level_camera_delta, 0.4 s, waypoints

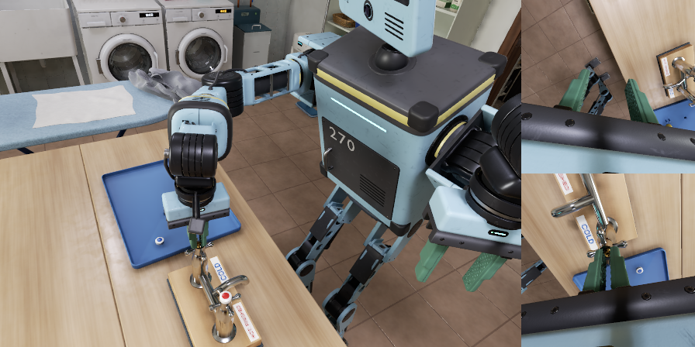R -78 533 438, 0 100 0, -92 0 -38, 8. L 270 350 254, 0 100 -1, -98 0 18, 50. Base. Camera 1563, 5 63 78, 100 -9 0

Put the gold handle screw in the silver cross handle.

R500488502500500500497 L500500500 B500500500
